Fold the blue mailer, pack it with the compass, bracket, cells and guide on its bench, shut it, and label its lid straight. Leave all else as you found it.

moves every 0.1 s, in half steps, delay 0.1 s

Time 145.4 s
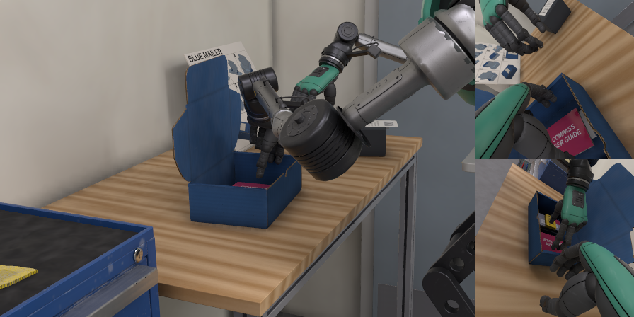C515 R543589643496600497425495434040t515520625i521574625m504574625r487575622l473577609e639564646 L512596610484598508466502406087t515504624i524402625m506402626r490460566l479461560e528561504

L500476500
L500498500
hold
hold
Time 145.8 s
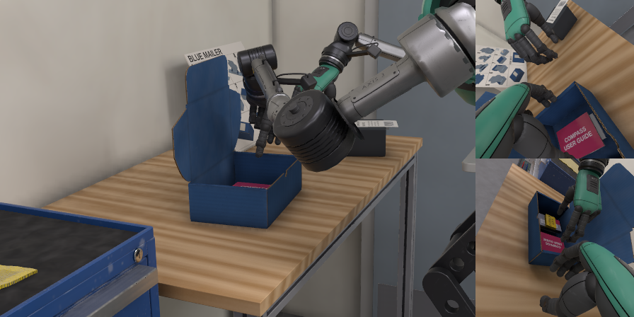C515 R543589643496600497425495434040t515520625i521574625m504574625r487575622l473577609e639564646 L513591610484598508466502406088t515504624i524402625m506402626r490460566l479461560e527560505

Lt500501500i500499501m500499500r500500501
Lt500503500i499496500m500497500r500502512l500501504
Lt500506499i498496500m499494500r498488541l501499526
Lt500506499i498495499m498493500r496458553l497476546
Lr496433538l492442538
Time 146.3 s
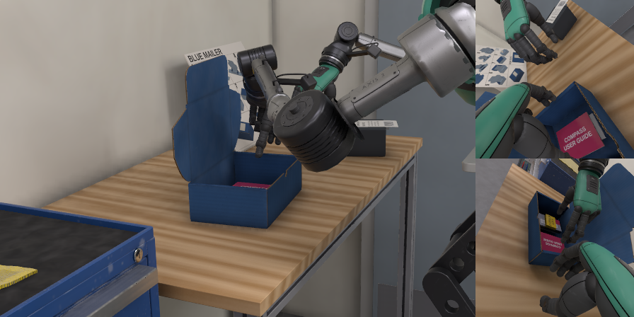C515 R543589643496600497425495434040t515520625i521574625m504574625r487575622l473577609e639564646 L513591610484598508466502406096t515509624i522397625m505398626r489457597l480463578e527560505

Lr499446513l492441515
Lr501478500l496461496
Lr501492498l500485494
R495494497500504500500t500504500i500497500m500497500r500497500l500497500 L499498497t500498501i499505501m500502500r500501499l501507503
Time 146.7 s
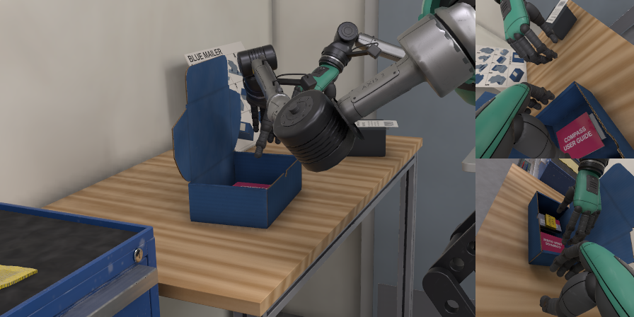C515 R543589643496600497425495434040t515520625i521574625m504574625r487575622l473577609e639564646 L513591610484598508466502406096t515512623i522395624m504394626r487397622l471401605e527560505

R471468479500518504500t500506500i500495500m500495500r500495500l500495500 L493498481503500495500t500493501i499511501m500508500r500506499
R443438459499532509500i500495500m500495500r500495500l500495500 L487496464507498493500t500489501i500514501m500511500r500512500l501509504
R434420447498540511500t500503499i500499500m500499500 L482494453510498492500t500487501i500511500m500511500r500512500l501509502e495506445
R436414443498542511500t500508498i500496499m500498499r500498500 L482490453511498490500i500511500m500511500r500513500l500512501
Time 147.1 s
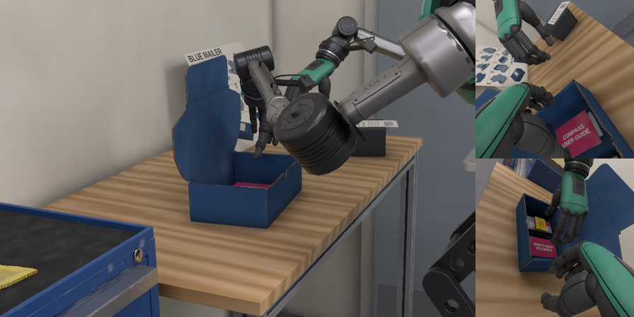C515 R537583639493600497418492444030t515525625i521570625m504570625r487571622l473572609e636565646 L512591607487599510466505406087t514506624i521406626m504402626r487403621l472408608e527561500

R441412444498542511500t499500500i500499500m500499500 L484490454511498490500i500511500m500512500r500512500l500513500
R441412444498542511500 L487488456510498492500t500497499i500511500m500512500r500512500l500511500
R440416446498542511500t500496501 L487488456508498491500t500492500i500511500m500512500r500512500l500505500
R435418445498542511500 L484488457509500489500t500491500i500505500m500512500r500505500l500503500
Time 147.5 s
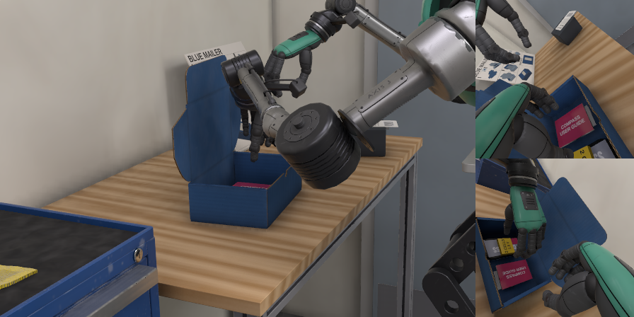C515 R524564627485599499405485472027t515527624i521568625m504569625r487569622l473571609e624564644 L509588597492598518468515406063t515496625i521420626m504417626r487419621l473423609e527562489

R427422447500542512500 L483490456511500490500t500492500i500505500m500506500r500505500
R420428450500542512500 L482492453510498492500t500492500m500504500
R413436455498542511500 L484494454508498491500t500498500
R404446461498540511500 L484498454509498489500t501495499i500503499m500503499
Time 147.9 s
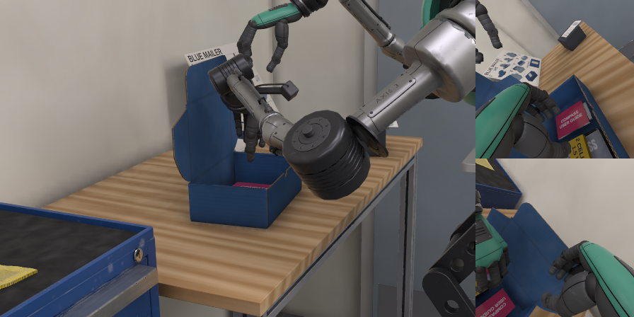C515 R506546615477597504403476506028t515525625i521569625m504569625r487569622l473571609e598557636 L505586587499596526471525408041t515484625i521428626m504428626r487428621l473426609e530563477

R395460467498538511500 L486502455509498489500i500500499m500501500
R397472473499534509500e428436464 L484506457510498492500t500496500i500501500
R434486485500522507500e461448487 L484512457510498492500t500493499i500502500m500501500
L486518458508498491500t500489498i500506499m500503499
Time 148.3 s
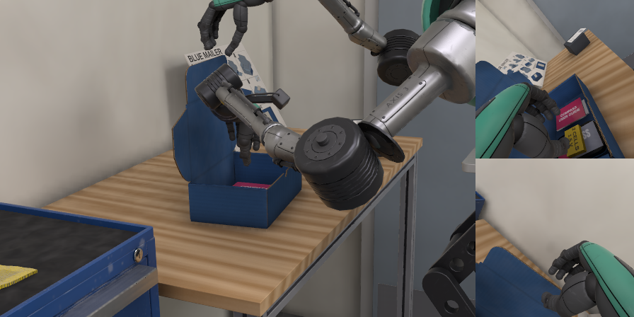C515 R485537607472596510409471531028t515525625i521569625m504569625r487569622l473571609e583545628 L502586577505594534474534409036t515480624i521430625m504429626r487428621l473426609e533563469

R501502503 L488522462508500491500t500499500i500498500m500499500
L490524468507500493500
L494518480i500496501
L498506492501500498500
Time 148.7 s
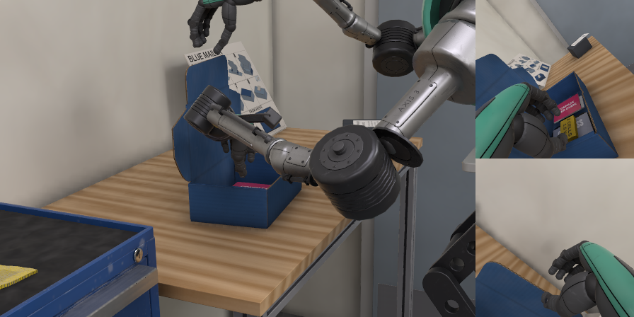C515 R484537608471595510410470533028t515525625i521569625m504569625r487569622l473571609e583545628 L500591570510592539477540411033t515477624i521429625m504429625r487428621l473426609e537565464

hold
L500500500
R502504501 L500504500
R501520503e508502510 L501524503
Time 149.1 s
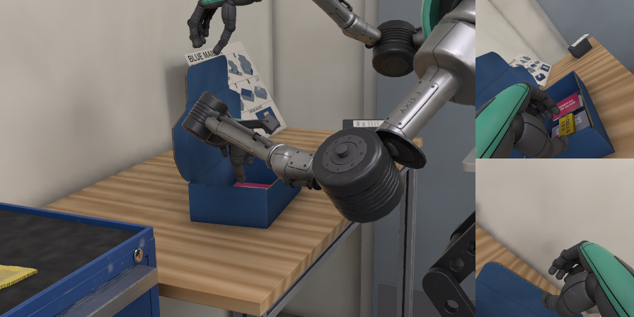C515 R484538608471595510410470532028t515525625i521569625m504569625r487569622l473571609e583545628 L500591569510591539477541412034t515477624i521429626m504428625r487428621l473426609e537565464

R500538504e512510510 L501546503
R500548504e515518507 L501558503
R499546502 L502554501
R500528500 L500532500
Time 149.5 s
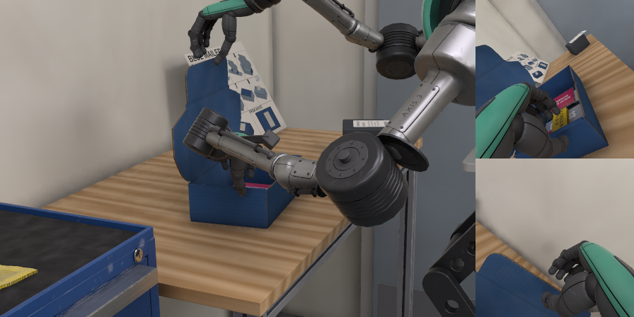C515 R484546608471595510410470532028t515525625i521569625m504569625r487569622l473571609e587549630 L500601570510591539477540412034t515477624i521429626m504428625r487428621l473426609e539568466

L501510498
R501500498
hold
L500500500
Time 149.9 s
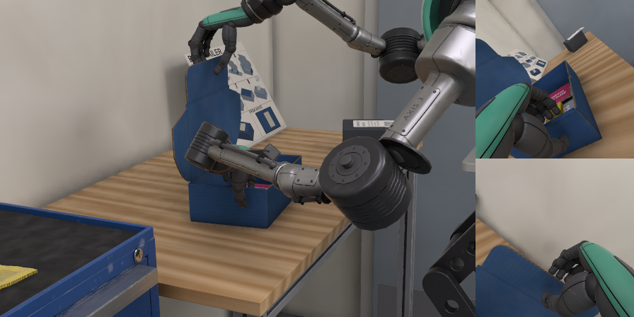C515 R484548608471595510410470532028t515525625i521569625m504569625r487569622l473571609e587549630 L500604570510591539477541412034t515477624i521429626m504428625r487428621l473426609e539569466

hold
Rt500506500i500495500m500495500r500495500l500495500 Lt500495500i500506500m500505500r500505500l500505500
R502500501
Rt500505500i500495500m500495500r500495500l500495500 Lt500495500i500506500m500506500r500505500l500505500
Rt500505500i500495500m500495500r500495500l500495500 Lt500496500i500506500m500505500r500505500l500505500
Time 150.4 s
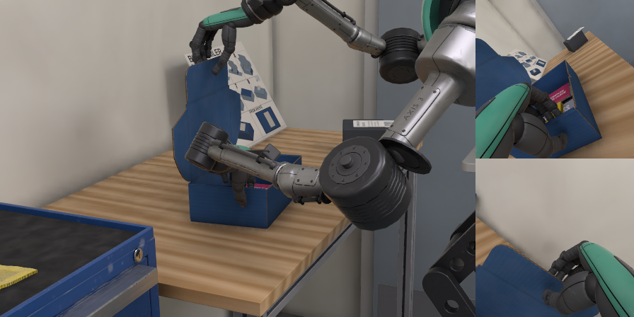C515 R484548608471595510410470532018t515531625i521564625m504564625r487564622l473566609e587549630 L500604570510591539477540412024t515473624i521435626m504434626r487433621l472431609e539569466

Rt500504500i500495500m500495500r500495500l500495500 Lt500496500i500506500m500505500r500505500l500505500
Rt500505500i500495500m500494500r500495500l500495500 Lt500496500i500506500m500506500r500505500l500505500
Rt500505500i500495500m500494500r500495500l500495500 Lt500496500i500506500m500506500r500505500l500505500
Rt500505500i500495500m500494500r500495500l500495500 Lt499500500i500506500m500506500r500505500l500505500
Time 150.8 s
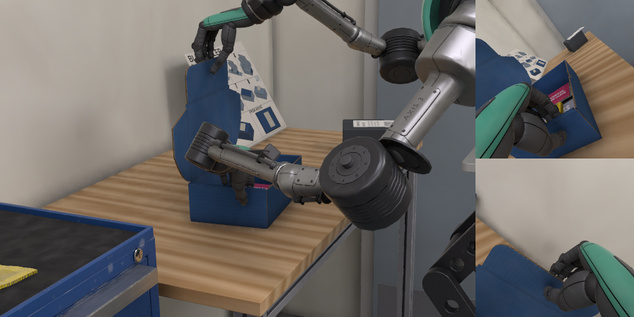C515 R484548608471595510410470532006t515536625i521558626m504557626r487557622l473560609e587549630 L500604570510591539477540412013t515469625i521442626m504441626r487439622l472437609e539569466

Rt500505500i500494500m500494500r500495500l500495500 Li500507500m500506500r500505500l500501500
Rt500502500m500498500r500494500l500494500 Lt500501500m500506500r500500499
Rt500507497i500497498m500499498l500499500 Lt500497499i500503499m500501499r500501500l501501500
Rt501514495i500496498m500498498r500498499l500499500 Lt501490497i500505497m500501498r500501500
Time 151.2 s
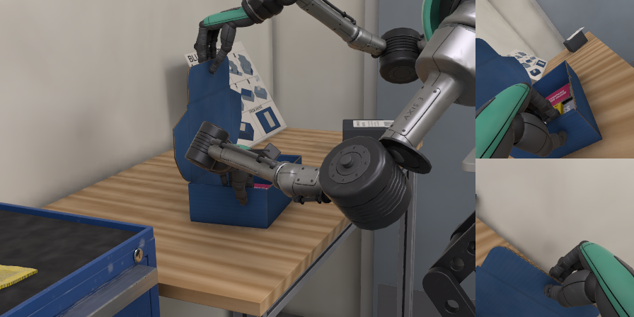C515 R484548608471595510410470532001t515537625i521553626m504553626r487553622l472555610e587549630 L500604570510591539477541412010t515471625i521446627m504445626r487441621l472438609e539569466

Rt501519493i499495497m500497498r501497499l500498499 Lt501484496i499508497m500502498r500501500
Rt501517494r501496498l500498499 Lt501483495i499509496m500505498r501503499l500502499
Ri499494497m501496498r501496498l501498499 Lr501504499
Ri500494498 Li500510496
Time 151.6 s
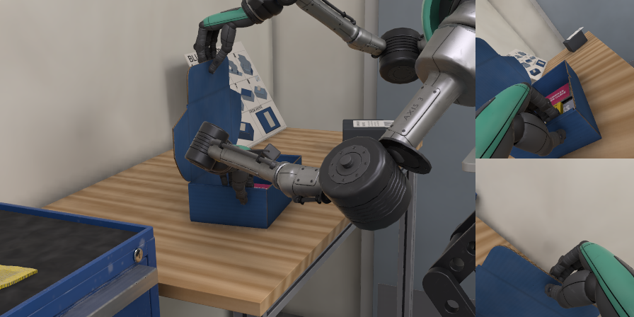C515 R484548608472595510410470532000t515539625i520553625m504553625r487553622l472556609e587549630 L500604570510592539476540412007t515468624i521447626m504445626r488441622l472439609e539569466

Ll500501500
R500500500l501499500 Lt502484495i499509497
R500502500r500497499
hold
R504504498504502509500
R515506495511502528500
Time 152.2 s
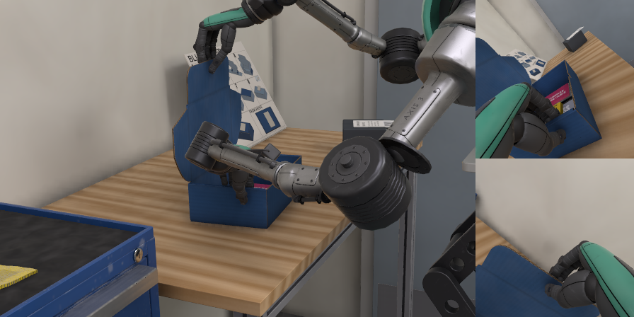C515 R484548608469594511411467532000t515539624i521553625m505553625r487553622l473556610e588550631 L500604570510592539476540412007t515468624i521447626m504445626r488442622l472438609e539569466

R521508492515502540500m500496499r501496498l500498499
R524510492517502544500
R524510492516500546500
R523512493516500546500
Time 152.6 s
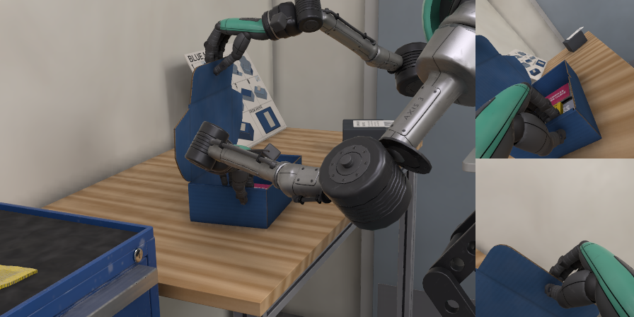C515 R488549607445581520423442527000t515539625i521553625m504553626r487554623l472558610e596558634 L500604570510592539476540412007t515468624i521447626m504445626r488442622l472438609e539569466

R526516493516502546500e560544502
R530520490516502546500e560544498
R535526489516502546500e561546489
R534532491516502546500e558544482
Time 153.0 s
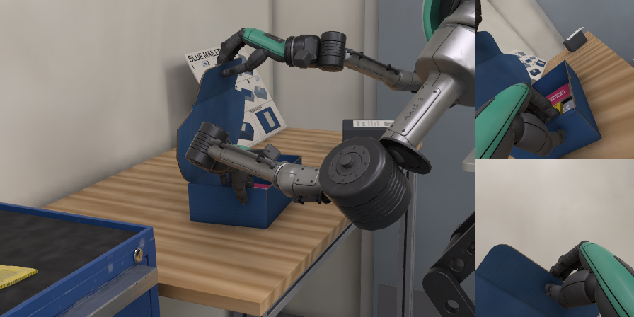C515 R493550605422556528447417518000t515539625i521554626m504553626r487555623l472560610e609567635 L500604570510592539476540412007t515468624i521447626m504445626r488442622l472438609e539569466

R529536492515502547500e551538480
R523544493515502547500e536530480
R519550496514502545500
R513550499514502542500 Lt503485495r500504498l501502499
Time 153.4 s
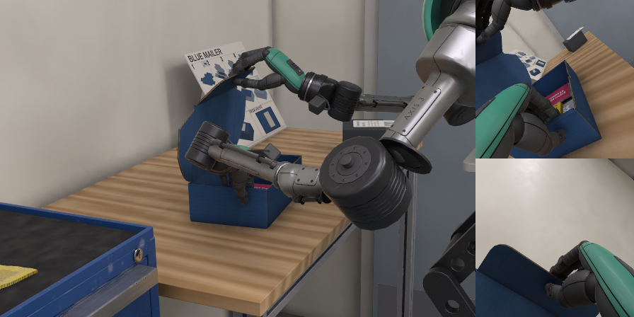C515 R499555603409524533477403508000t516540624i521554625m504554626r487555623l472559610e619574632 L500604570510592539476540412007t515468624i521447626m503445626r488442622l472438609e539569466

R507550500513500536500
R504550500510500532500
R499550502508500529500 Ll500501500
R490548505506500520500
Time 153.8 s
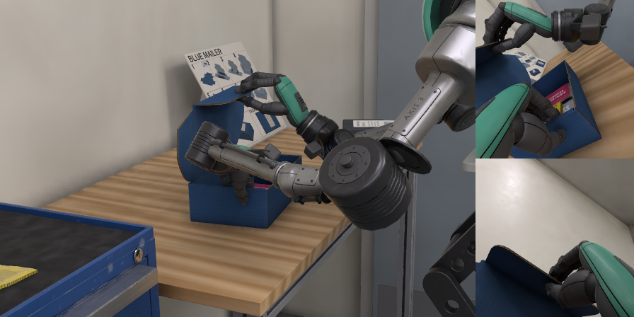C515 R501564602406497534503400499000t516540624i521554625m504554626r487554622l473555609e618576629 L500604570510592539476540412007t515468624i521447626m504445626r487442622l473439609e539569466

R484544507505500515500
R480542509504500512500
R483534508
hold
